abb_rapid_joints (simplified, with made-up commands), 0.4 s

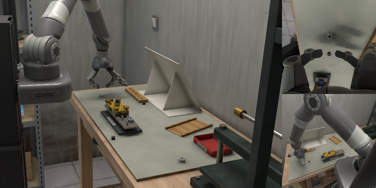R joints -55 41 0 103 -12 42 34, 369 448 80, 0 -1 -100, 98 20 0, 36, tips 0 -31 158, 30 122 160, 0 28 160, -30 125 157. Torso joints 883. Base. Camera 54 -1498 707, 25 91 -32, 97 -25 3
MoveAbsJ [-55.3,41.2,0.5,103.2,-12.0,41.6,34.5], v10, fine, tool0;
g_MoveTo 35.9;
Set_thumb [0.0,-30.9,157.6];
Set_index [30.3,121.5,159.9];
Set_middle [0.0,28.2,160.0];
Set_ring [-30.3,124.7,156.8];
Set_torso [882.5];
Set_base [0.0,0.0,0.0];

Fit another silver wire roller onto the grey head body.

MoveAbsJ [-56.9,47.0,0.5,97.7,-11.7,40.7,36.2], v150, fine, tool0;
g_MoveTo 36.2;
Set_thumb [0.0,-31.4,157.8];
Set_index [30.3,125.8,155.6];
Set_middle [0.0,28.3,160.0];
Set_ring [-30.3,123.9,157.5];
Set_base [0.0,0.1,0.0];
